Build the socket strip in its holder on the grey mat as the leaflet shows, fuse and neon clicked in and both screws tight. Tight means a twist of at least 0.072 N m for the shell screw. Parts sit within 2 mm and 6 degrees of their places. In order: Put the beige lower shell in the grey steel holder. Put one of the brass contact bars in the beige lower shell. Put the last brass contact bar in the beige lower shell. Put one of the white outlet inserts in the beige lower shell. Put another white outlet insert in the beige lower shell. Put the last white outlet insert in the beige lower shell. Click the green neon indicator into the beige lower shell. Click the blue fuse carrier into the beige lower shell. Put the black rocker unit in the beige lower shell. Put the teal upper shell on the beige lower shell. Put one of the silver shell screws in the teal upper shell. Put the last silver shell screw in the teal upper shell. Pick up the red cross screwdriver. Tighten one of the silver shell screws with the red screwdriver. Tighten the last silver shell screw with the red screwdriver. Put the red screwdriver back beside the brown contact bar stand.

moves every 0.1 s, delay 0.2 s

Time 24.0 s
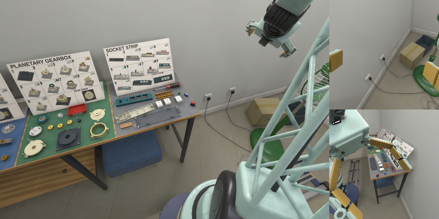C550 R632590435545561565568525431176e567443314

hold
B500498502
B500491506
B500482511
B500472517
B500463523
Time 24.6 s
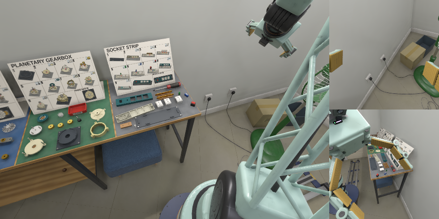C550 R632589435545561565568525431176e567443313

B499455529
B498448534
B497442537
B495437540
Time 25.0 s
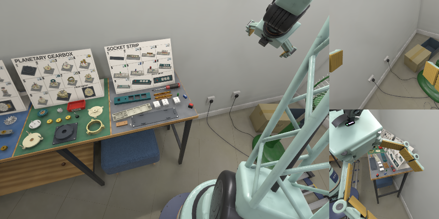C550 R632590435545561565567524430176e565444313

B492433542
B490431544
B488431544
B486432543
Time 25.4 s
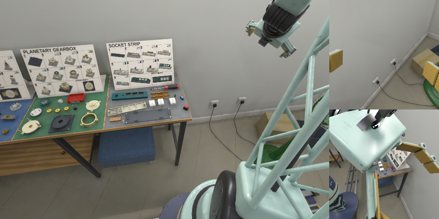C550 R632590435545561565567524430176e565444313

B484434543
B483438541
B483443538
B483448534
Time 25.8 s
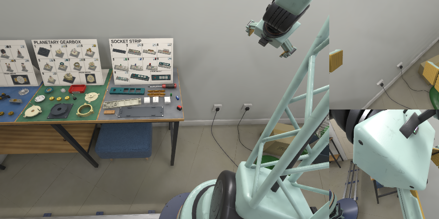C550 R632590435545561565567524430176e564444314

B483455530
B485463526
B488471521
B491480515
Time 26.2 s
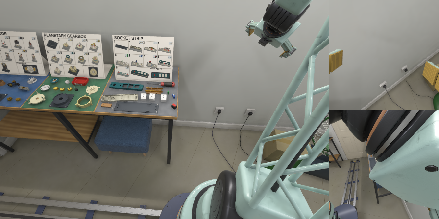C550 R632590435545561565567524430176e565444314

B494488508
hold
hold
hold
